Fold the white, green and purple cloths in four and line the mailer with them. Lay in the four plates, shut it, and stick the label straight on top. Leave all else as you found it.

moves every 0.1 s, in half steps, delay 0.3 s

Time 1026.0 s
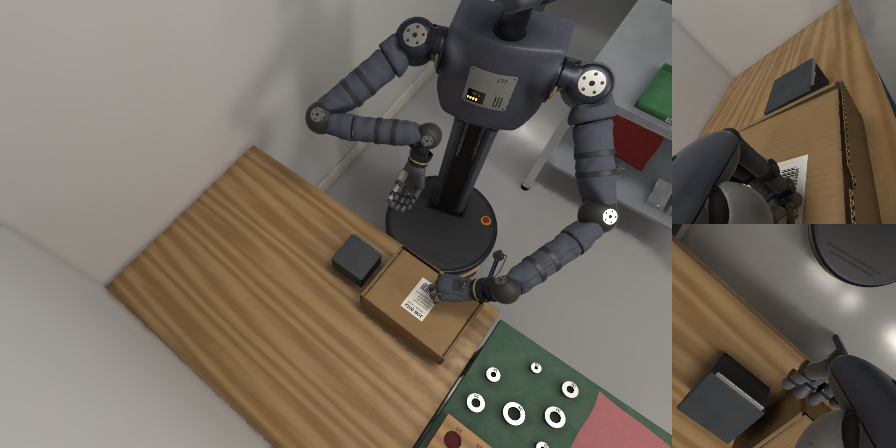C564 R526794412449538423520593532090t515494625i521599626m504599626r487600621l472600605e474756460 L561823351478597506594523474000t514454622i522448626m504450625r488449622l472448609e656766384

hold
L503498500
L503488500
L501478498
L503474497
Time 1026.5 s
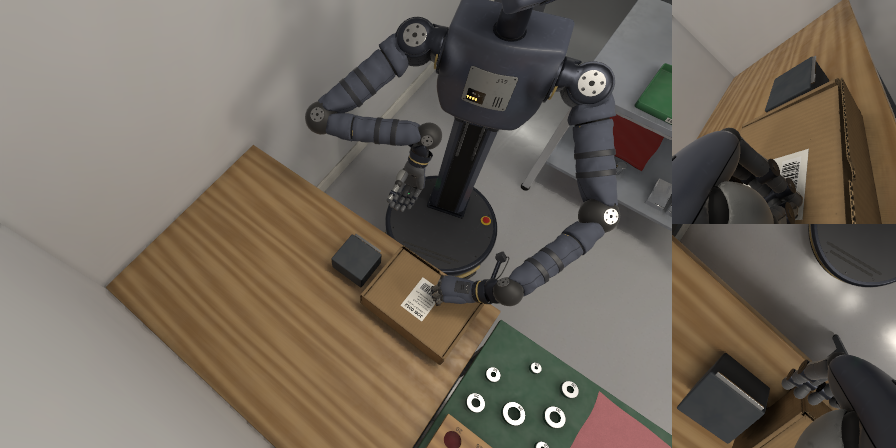C564 R526794412449538423520593532090t515494625i521599626m504599626r487600621l472600605e474756460 L561823351478597506594523474000t514454622i522448626m504450625r488449622l472448609e656766384

L501474498
L498476499
L498486499
L500496500
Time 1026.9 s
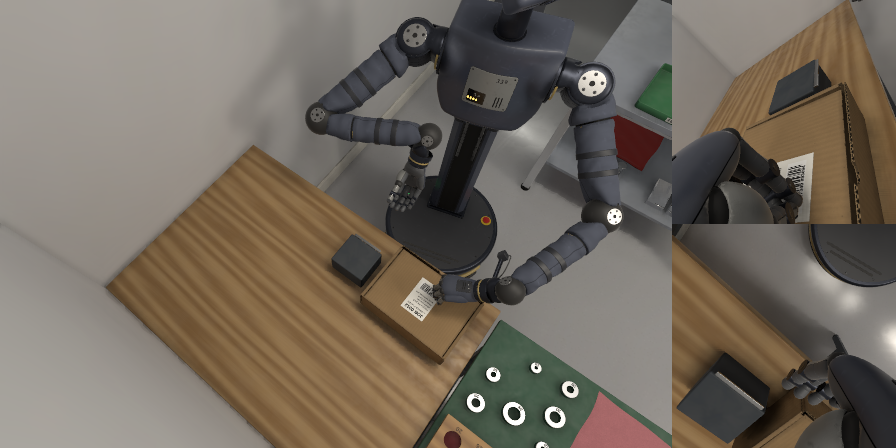C564 R526794411449538423520593532090t515494625i521599626m504599626r487600621l472600605e474756460 L562818351479598506594522474000t514455622i522448626m504450625r488449622l472448609e658764383

hold
hold
hold
L504492501500496500500t502489496i499510496m500503499r500499500
